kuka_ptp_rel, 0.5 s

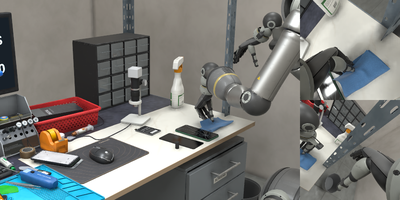R joints 21 -2 -35 136 -17 -115 25, 431 -26 982, 0 0 -100, 100 0 0, 81, tips 13 -10 103, 18 89 104, 3 90 105, -11 90 102, -24 88 86. L joints 23 21 -28 98 22 -94 29, 471 149 770, -50 0 -87, -87 0 50, 0, tips 11 -35 106, 18 -43 106, 3 -40 107, -10 -38 102, -23 -39 92. Torso joints 263. Camera -411 1478 1344, 65 -70 -30, -74 -68 0

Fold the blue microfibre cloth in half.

L: GRIP(22.2)
L: SET_thumb({thumb_x -1.5, thumb_y 30.4, thumb_z 4.7})
L: SET_index({index_x 1.2, index_y -25.5, index_z 3.7})
L: SET_middle({middle_x 0.0, middle_y -22.0, middle_z 1.7})
L: SET_ring({ring_x -1.1, ring_y -14.9, ring_z 0.0})
L: SET_little({little_x 0.3, little_y -16.8, little_z -0.3})
